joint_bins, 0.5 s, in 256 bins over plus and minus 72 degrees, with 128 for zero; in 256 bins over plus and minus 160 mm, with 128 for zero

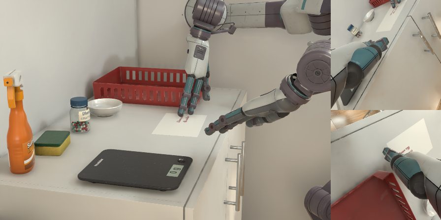R joints 98 76 -55 137 -109 95 167, 537 -369 862, 5 -65 -76, 47 69 -55, 34, tips 73 128 92, 37 175 123, 6 189 126. L joints 99 59 -59 117 89 -63 -28, 684 163 843, 18 1 -98, -22 97 -3, 35, tips 72 -128 92, 38 -177 120, 6 -190 126. Torso joints 274. Camera 1341 925 1259, -47 -83 -30, -87 49 -1

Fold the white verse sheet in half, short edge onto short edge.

128 128 128 128 128 128 128 75 128 128 128 128 128 127 128 128 128 128 128 128 128 128 128 128 75 128 128 128 128 128 128 128 128 128 128
